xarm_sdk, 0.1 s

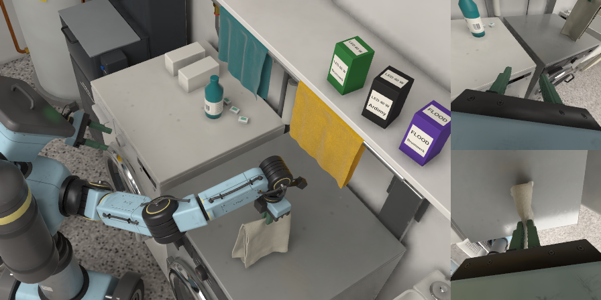R 52 -741 208, 0 0 -100, -70 -71 0, 8. L 270 -170 147, 17 -88 -45, -99 -15 -7, 58. Camera -727 -746 1422, 63 11 -77, 21 -98 3
right.set_servo_cartesian([52.3, -740.6, 208.3, -179.9, 0.0, -44.5])
right.set_gripper_position(61)
left.set_servo_cartesian([270.1, -169.9, 147.5, -171.2, -63.1, -89.1])
left.set_gripper_position(450)

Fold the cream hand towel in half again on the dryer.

right.set_servo_cartesian([52.3, -740.5, 208.5, -179.8, 0.0, -44.5])
right.set_gripper_position(36)
left.set_servo_cartesian([269.9, -170.0, 147.3, -171.2, -63.1, -89.1])
